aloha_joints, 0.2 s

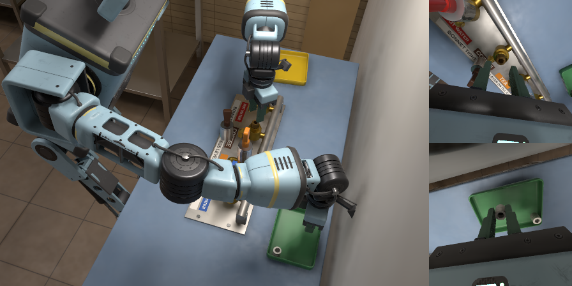R joints 112 21 -95 46 91 -83 28, 672 -244 68, 0 0 -100, -6 -100 0, 19. L joints 130 16 -105 97 -77 78 116, 473 24 142, -1 0 -100, 62 -79 -1, 36. Torso joints 408. Base. Camera 573 -822 1033, -16 61 -77, 97 26 0
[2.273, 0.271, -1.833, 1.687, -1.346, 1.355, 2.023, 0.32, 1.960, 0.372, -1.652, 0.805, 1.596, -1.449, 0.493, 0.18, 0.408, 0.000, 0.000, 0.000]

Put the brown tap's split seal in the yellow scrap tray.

[2.273, 0.273, -1.835, 1.690, -1.351, 1.352, 2.026, 0.32, 1.960, 0.372, -1.651, 0.805, 1.596, -1.449, 0.493, 0.09, 0.408, 0.000, 0.000, 0.000]
